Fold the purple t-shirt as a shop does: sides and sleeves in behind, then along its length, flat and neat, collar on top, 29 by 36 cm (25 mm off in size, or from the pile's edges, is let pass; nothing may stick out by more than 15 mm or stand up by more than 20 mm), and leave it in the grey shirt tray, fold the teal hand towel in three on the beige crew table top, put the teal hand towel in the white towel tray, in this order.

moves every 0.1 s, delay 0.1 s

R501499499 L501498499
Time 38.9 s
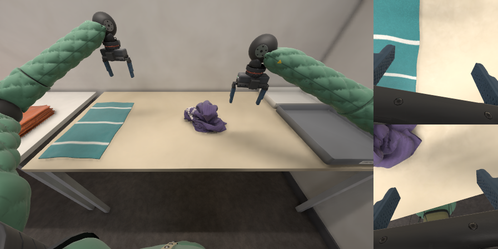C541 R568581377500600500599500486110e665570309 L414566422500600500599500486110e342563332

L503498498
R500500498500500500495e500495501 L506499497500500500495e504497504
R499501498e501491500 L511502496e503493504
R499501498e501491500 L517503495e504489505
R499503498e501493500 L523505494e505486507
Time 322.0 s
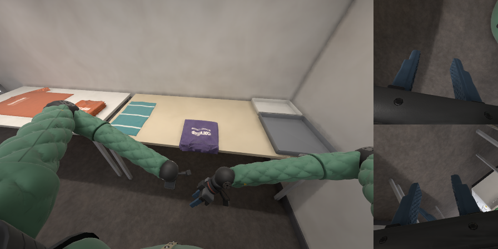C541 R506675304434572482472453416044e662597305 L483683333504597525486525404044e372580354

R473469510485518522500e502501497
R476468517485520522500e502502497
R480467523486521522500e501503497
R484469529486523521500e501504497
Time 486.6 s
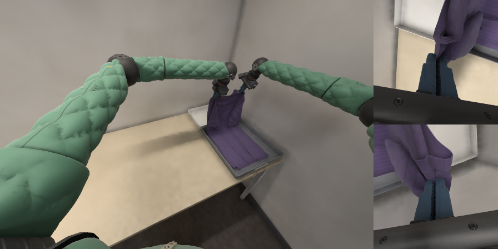C541 R600610461485592536465461585003e652557321 L549610440486592537534539415003e438543373

R502512488498500499500 L505512488498500499500
R504515485498500499500 L507515485498500499500
R505517482498500499500e501509499 L508517483498500499500e512515501
R504516482 L508517482498500499500e513514501
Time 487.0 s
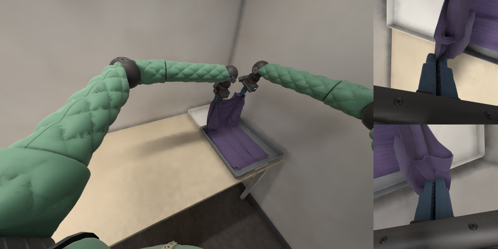C541 R601615457486593534465463586003e655559319 L551615436487593534535537414003e439546373

R505515481499500499500 L507516481
R505514481 L506515481
R506513480 L507514480
R506513479 L507513480
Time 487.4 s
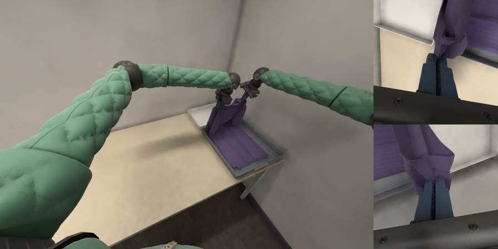C541 R604622450487593533464465586003e659560314 L554622429487594533535535413003e441549373

R507513478 L508513478
R508511479 L507511479
R507508479e506506492 L507508479e515509500
R506506479e507503492 L507506479e514506501
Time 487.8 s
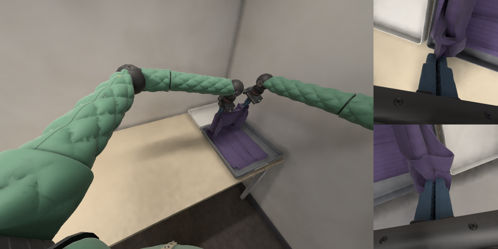C541 R607628442487594533464465586003e665563307 L558628421487594533535535413003e443552374

R507505479 L507505479
R507504480501500501500 L506505480500500500500
R507504480 L506504480
R507504480 L507504479501500500500
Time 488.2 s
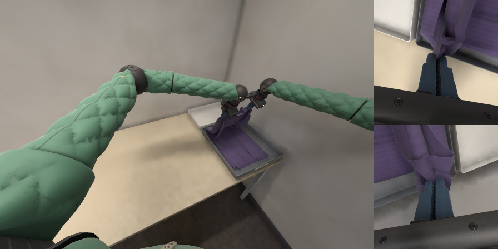C541 R610631434487593533464464586003e670563300 L561631413487594533535535413003e445553374

R507505480 L507505479
R507505479501500500500 L507506479501500501500
R507505479 L507506479
R507505479501500500500 L507506479501500500500
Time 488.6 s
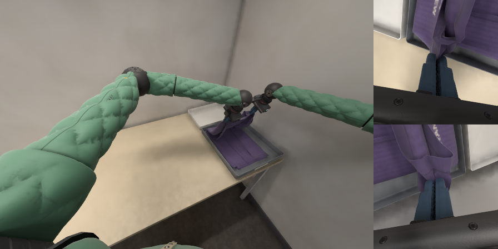C541 R614633426486593534465463586003e675565293 L564633405487593534535537414003e448554374

R507506480501500501500 L506506480501500500500e514505499
R507507479501500501500 L506507478501500501500e517507499
R508507479501500500500 L507507478501500501500e517509499
R508507479502500500500 L507508478501500500500e516510499
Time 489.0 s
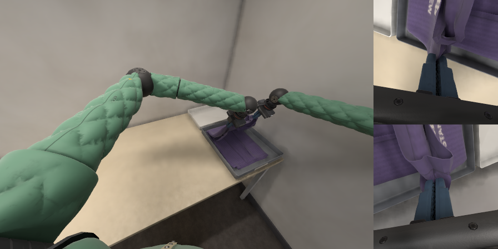C541 R617637418485592536465461585003e679566285 L567637397486592536534539414003e451555374

R507508480 L506508481502500500500
R507508481501500501500 L506508481
R506510481501499501500 L506510481501499501500
R507512481 L505512481501499501500
